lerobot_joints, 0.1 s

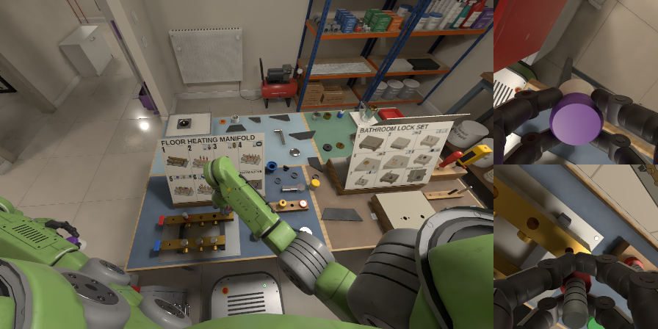R joints -37 -25 83 42 136 125 -137, 399 41 149, 0 0 -100, 65 -76 0, 0, tips 19 -5 144, 18 5 145, -18 5 145, -18 -5 145. L joints 59 -17 82 43 127 139 -81, 300 558 200, 0 0 -100, 86 51 0, 21, tips 18 19 145, 18 -18 145, -18 -17 145, -18 18 145. Torso joints 845. Base. Head -6 54. Camera 104 -5 842, 58 -6 -81, -10 -99 0
{"right_j1.pos": -36.8, "right_j2.pos": -25.3, "right_j3.pos": 83.2, "right_j4.pos": 42.5, "right_j5.pos": 135.9, "right_j6.pos": 125.2, "right_j7.pos": -137.4, "right_grip.pos": 0, "right_thumb_x.pos": 18.7, "right_thumb_y.pos": -4.6, "right_thumb_z.pos": 144.3, "right_index_x.pos": 18.4, "right_index_y.pos": 4.7, "right_index_z.pos": 144.7, "right_middle_x.pos": -18.4, "right_middle_y.pos": 4.5, "right_middle_z.pos": 144.8, "right_ring_x.pos": -18.4, "right_ring_y.pos": -4.7, "right_ring_z.pos": 145.4, "left_j1.pos": 58.6, "left_j2.pos": -16.7, "left_j3.pos": 81.7, "left_j4.pos": 43.1, "left_j5.pos": 127.0, "left_j6.pos": 138.6, "left_j7.pos": -80.6, "left_grip.pos": 17, "left_thumb_x.pos": 18.4, "left_thumb_y.pos": 19.2, "left_thumb_z.pos": 145.5, "left_index_x.pos": 18.4, "left_index_y.pos": -18.3, "left_index_z.pos": 145.2, "left_middle_x.pos": -18.4, "left_middle_y.pos": -17.1, "left_middle_z.pos": 145.0, "left_ring_x.pos": -18.4, "left_ring_y.pos": 17.9, "left_ring_z.pos": 145.3, "t1.pos": 845.4, "forward.pos": 0.0, "left.pos": 0.0, "turn_left.pos": 0.0, "pan.pos": -5.7, "tilt.pos": 54.4}

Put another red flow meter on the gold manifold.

{"right_j1.pos": -40.2, "right_j2.pos": -21.6, "right_j3.pos": 82.9, "right_j4.pos": 38.6, "right_j5.pos": 137.1, "right_j6.pos": 123.7, "right_j7.pos": -153.3, "right_grip.pos": 0, "right_thumb_x.pos": 18.2, "right_thumb_y.pos": 23.8, "right_thumb_z.pos": 124.0, "right_index_x.pos": 18.4, "right_index_y.pos": -35.4, "right_index_z.pos": 111.7, "right_middle_x.pos": -18.4, "right_middle_y.pos": -36.2, "right_middle_z.pos": 110.8, "right_ring_x.pos": -18.4, "right_ring_y.pos": 37.2, "right_ring_z.pos": 110.1, "left_j1.pos": 58.6, "left_j2.pos": -16.6, "left_j3.pos": 81.7, "left_j4.pos": 43.1, "left_j5.pos": 127.0, "left_j6.pos": 138.6, "left_j7.pos": -80.7, "left_grip.pos": 5, "left_thumb_x.pos": 16.9, "left_thumb_y.pos": 2.8, "left_thumb_z.pos": 138.6, "left_index_x.pos": 26.4, "left_index_y.pos": 6.7, "left_index_z.pos": 133.2, "left_middle_x.pos": -10.4, "left_middle_y.pos": 5.9, "left_middle_z.pos": 134.0, "left_ring_x.pos": -10.4, "left_ring_y.pos": -8.1, "left_ring_z.pos": 133.2, "t1.pos": 845.7, "forward.pos": 0.0, "left.pos": -0.1, "turn_left.pos": 0.0, "pan.pos": -5.7, "tilt.pos": 54.4}
